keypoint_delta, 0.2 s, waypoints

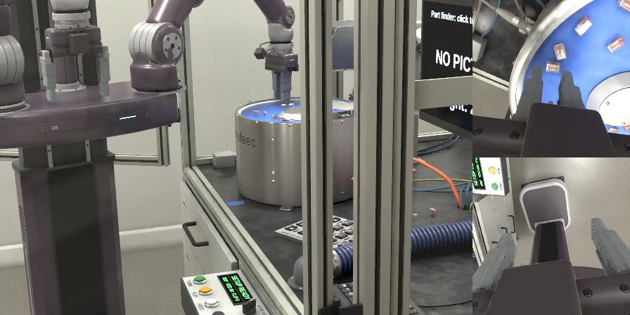R -313 271 1487, 0 100 0, -88 0 -48, 94. L 115 434 2213, 0 100 -1, 56 -1 -83, 23. Base. Camera 673, -1 27 96, 100 4 0

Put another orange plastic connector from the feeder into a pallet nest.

R500500500 L500505500500499501500499501 B500500500
